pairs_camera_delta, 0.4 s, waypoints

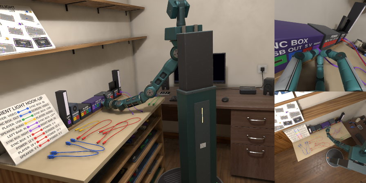R -266 92 1973, -31 -5 95, 95 5 31, 4, tips 0 -13 153, 8 4 149, -8 4 149. Base. Camera 1426, -9 -96 -25

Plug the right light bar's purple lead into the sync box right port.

position x=-12 y=-2 z=+4 rotation rx=+0.0 ry=-0.3 rz=+0.1 grip=-3 thumb thumb_x=+0 thumb_y=+2 thumb_z=-1 index index_x=-14 index_y=-8 index_z=-9 middle middle_x=+14 middle_y=-8 middle_z=-10 | base forward=+0 left=+0 turn_left=+0.0
